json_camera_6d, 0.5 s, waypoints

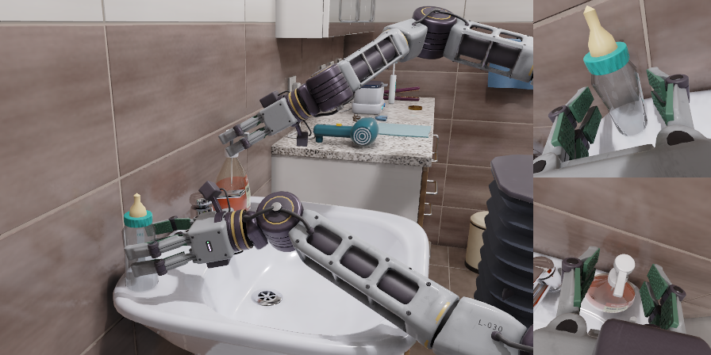R -64 -83 1065, -82 41 40, 31 -29 91, 70. L -194 115 801, -96 20 19, 13 -31 94, 75. Camera 1246, 0 -95 -30
{"right": {"position": [-0.064, -0.083, 1.065], "rotation": [-0.487, -0.867, -0.111, 0.305, -0.288, 0.908], "gripper": 0.070}, "left": {"position": [-0.194, 0.115, 0.801], "rotation": [-0.250, -0.930, -0.270, 0.127, -0.308, 0.943], "gripper": 0.075}}

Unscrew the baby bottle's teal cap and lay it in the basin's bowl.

{"right": {"position": [0.020, -0.130, 1.015], "rotation": [-0.484, -0.850, 0.209, 0.470, -0.051, 0.881], "gripper": 0.070}, "left": {"position": [-0.208, 0.120, 0.805], "rotation": [-0.248, -0.931, -0.268, 0.128, -0.306, 0.943], "gripper": 0.026}}
